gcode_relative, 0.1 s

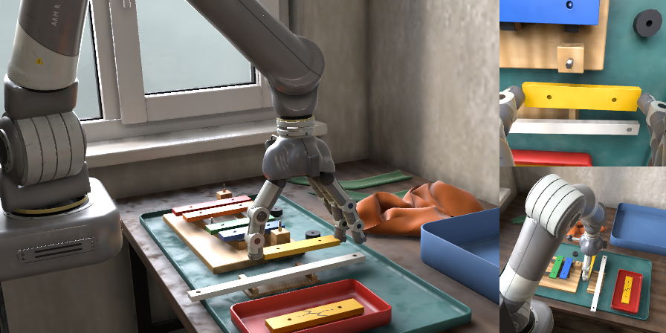R 439 -166 813, 0 0 -100, 100 1 0, 132, tips 0 -80 177, 30 105 172, 0 76 180, -30 95 176. Camera 22 -1067 1197, 34 91 -25, 93 -36 -5

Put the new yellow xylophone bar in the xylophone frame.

G91 G1 X0.1 Y0.0 Z10.6 A0.0 B0.0 C0.0 S117.7
